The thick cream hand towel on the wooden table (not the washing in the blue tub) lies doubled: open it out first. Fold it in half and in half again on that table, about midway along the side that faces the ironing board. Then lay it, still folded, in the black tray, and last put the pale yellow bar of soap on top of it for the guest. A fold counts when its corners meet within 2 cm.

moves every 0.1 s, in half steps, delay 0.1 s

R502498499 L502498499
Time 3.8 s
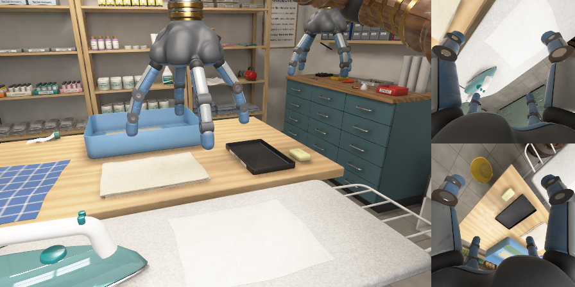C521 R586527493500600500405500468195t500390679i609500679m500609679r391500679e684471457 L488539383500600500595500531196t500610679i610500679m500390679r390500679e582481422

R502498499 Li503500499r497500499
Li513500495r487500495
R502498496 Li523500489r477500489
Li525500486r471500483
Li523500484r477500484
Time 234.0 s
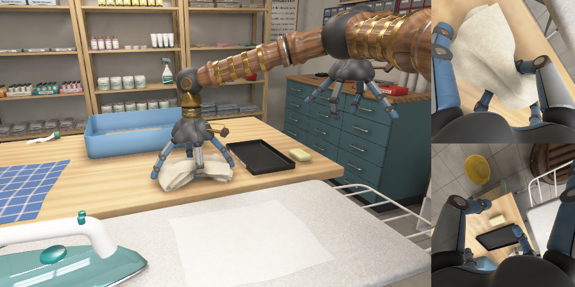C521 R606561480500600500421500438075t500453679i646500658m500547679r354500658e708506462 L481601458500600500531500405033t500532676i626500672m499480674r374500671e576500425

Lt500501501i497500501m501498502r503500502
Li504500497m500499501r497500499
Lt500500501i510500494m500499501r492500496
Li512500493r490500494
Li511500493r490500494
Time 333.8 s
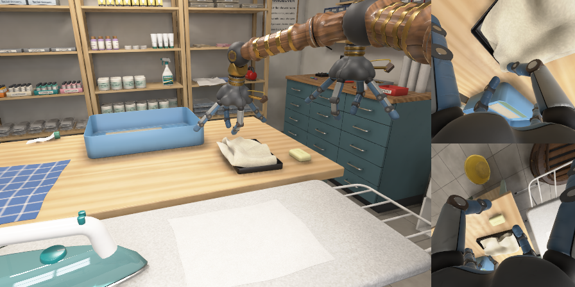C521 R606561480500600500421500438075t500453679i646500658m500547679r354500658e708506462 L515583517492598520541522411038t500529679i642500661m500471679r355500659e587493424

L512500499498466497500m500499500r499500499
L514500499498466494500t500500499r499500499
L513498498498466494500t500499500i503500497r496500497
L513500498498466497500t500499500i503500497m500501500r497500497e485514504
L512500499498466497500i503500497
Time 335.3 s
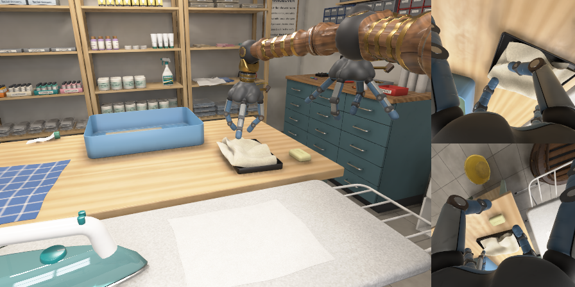C521 R606561480500600500421500438075t500453679i646500658m500547679r354500658e708506462 L525584518492600504599509486038t500528679i646500658m500471679r354500657e584501425

L510500497496466495500
L509500496499468496500
L509502496499472496500
L508506497499480496500
L505512496500488497500
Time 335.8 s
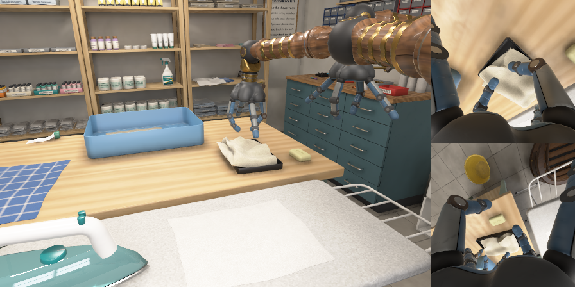C521 R606561480500600500421500438075t500453679i646500658m500547679r354500658e708506462 L528585518495600499599505516038t500528679i646500658m500471679r354500657e580503425

L502516496500494500500
L499520496500498500500
L499526496
L499528496
L499528496e473518498
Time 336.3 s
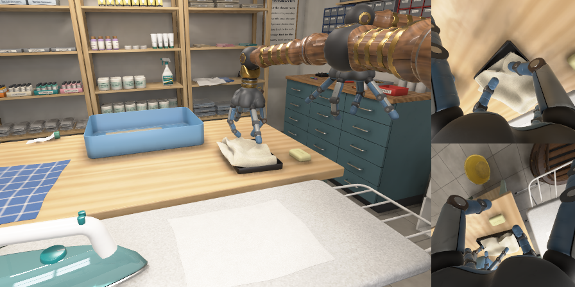C521 R606561480500600500421500438075t500453679i646500658m500547679r354500658e708506462 L529591519496600499598504520038t500528679i646500658m500471679r354500657e578507425

L499526496
L501526494
L500522493t500503500m500498500
L498508494502496499500m500497500
L494502492502494499500t500506500m500495500
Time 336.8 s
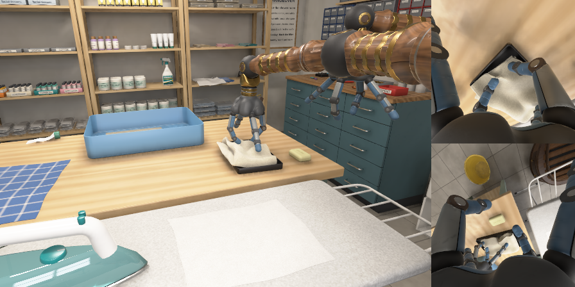C521 R606561480500600500421500438075t500453679i646500658m500547679r354500658e708505462 L529598519496600499598504520038t500529678i646500658m500471679r354500657e577510425

L494502492500494500500t500507501m500493501
L492500493500494500500t500508501m499491501
L491500492500496500500t500510501m499488501
L491500492500496500500t500510501m499487501
L493500490501496502500t500511501m499486501
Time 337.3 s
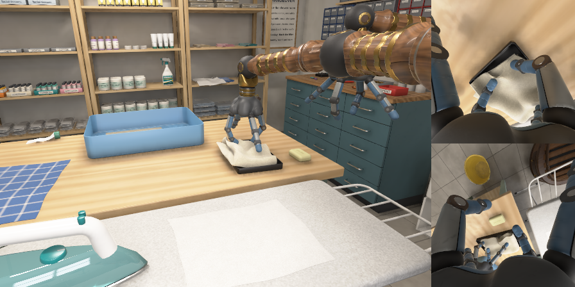C521 R606561480500600500421500438075t500453679i646500658m500547679r354500658e708505462 L527598518496600499597504526055t500538678i646500658m500464677r354500657e576511425

L493500490500496503500t500511502m499486502
L494498492500496503500t500510502m499488502
L494500492t500511501m499487502
L494500492498496501500t500510501
L494500492t500505501m500493501
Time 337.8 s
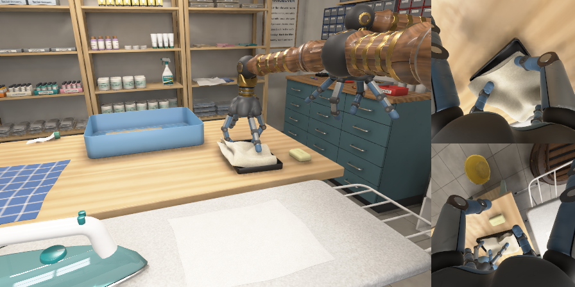C521 R606561480500600500421500438075t500453679i646500658m500547679r354500658e708505462 L526597517495600499596505528076t500548679i646500658m500452678r354500657e577510425

Lt500494499i499500501m500506499r502500502
L498500494501500502500t500484496i496500504m500518495r507500506
Lt500477492i492500507m500529489
Li491500508m500525490r508500506
Lt500492498i492500507m500511497r508500506
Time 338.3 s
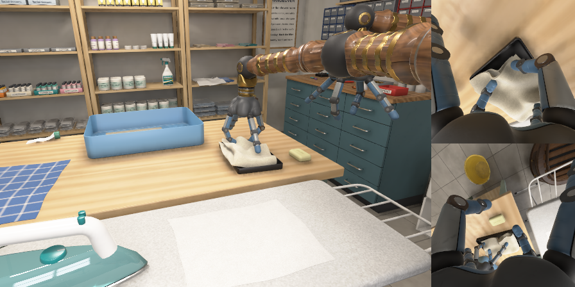C521 R606561480500600500421500438075t500453679i646500658m500547679r354500658e708505462 L525598517494600498595506529042t500532674i641500662m500471672r359500662e577511425

Lt500501503i491500507m500497504r508500506
L498496494t500504504i493500505m500492506r508500505
Lt500504504i495500504m500493505r508500505
Lt500502503i499500501m500495504r508500505
Li503500498r508500505
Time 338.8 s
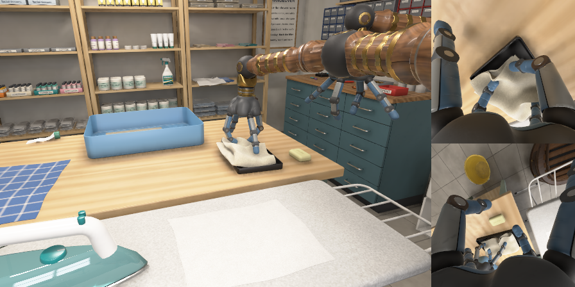C521 R606561480500600500421500438075t500453679i646500658m500547679r354500658e708505462 L525597516494600498595506529041t500531676i629500671m500471675r369500669e577511425

Li505500496m500497502r504500503
Li507500495r499500499
Lt500502501i507500494m500497501r495500497
L499486496i509500493r493500495
L499468496i508500494r492500495
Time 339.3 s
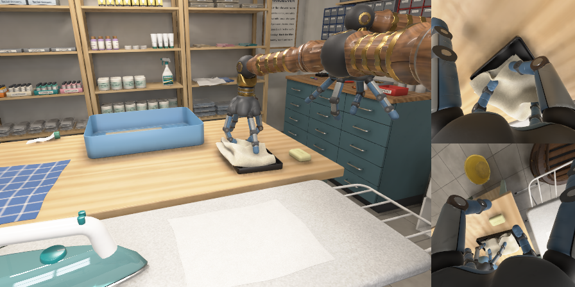C521 R606561480500600500421500438075t500453679i646500658m500547679r354500658e708505462 L525597516494600498595506529042t500531677i634500667m500469677r369500669e577511425

L499458496t500502501i508500494m500498501r493500495
L498454494t500507501i510500491m500494502r489500491
L494456489500502500500t500512501i505500495m500488502
Re497504502 L491456484500506497500t500512501i505500496m500488501e484476499
L483456478500512497500t500508500i503500497e487468500
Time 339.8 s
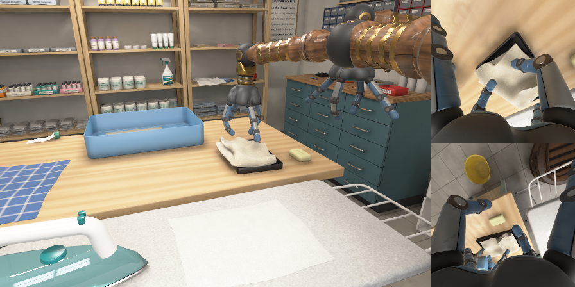C521 R606561480500600500421500438075t500453679i646500658m500547679r354500658e708505462 L524586516495600499596506528061t500541679i641500662m500460679r356500659e579505425

L473454468500518497500t500503500i503500497e494472499
L472454463501522494500i505500496e493472498
L474460462501522494500i505500496
L477466470499516496500
L483476478498512497500
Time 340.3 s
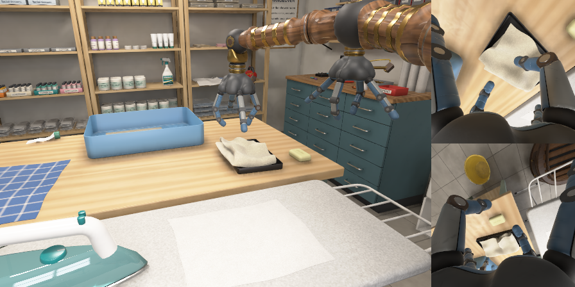C521 R606561480500600500421500438075t500453679i646500658m500547679r354500658e708505462 L517574508499600501599501510072t500546679i644500660m500454679r354500658e583494425

L489484486499508498500
Li501500499
hold
hold
L490514510500504503500t500498500m500502500
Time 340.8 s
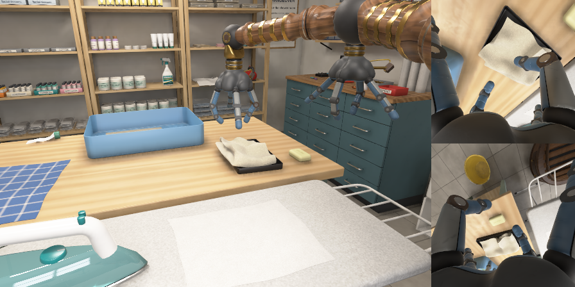C521 R606561480500600500421500438075t500453679i646500658m500547679r354500658e708505462 L516572506500600500600500506072t500546679i646500658m500454679r354500658e582492424

L478532524501510504500t500492500m500508500
L468544534502514506500t500488500m500512500
L466548538503516508500t500497499m500503499
L471544535503514508500t500491496i496500503m500514495r503500503
L479538526504510505500t500496500i499500500m500504500r499500500
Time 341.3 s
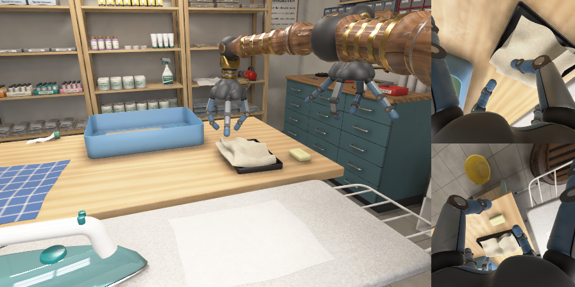C521 R606561480500600500421500438075t500453679i646500658m500547679r354500658e708505462 L509582515495600500600505494055t500537679i646500658m500462679r354500658e570501425

L488532511504506502500t500494499i499500501m500509498r501500501
L494528502t500490496i495500504m500515494r507500505
L499524498503502500500t500501501i502500499m500498501r499500499
L501528494t500496499i498500501m500505498r501500501
L502528493503500500500t500506504i504500496m500491505r495500496
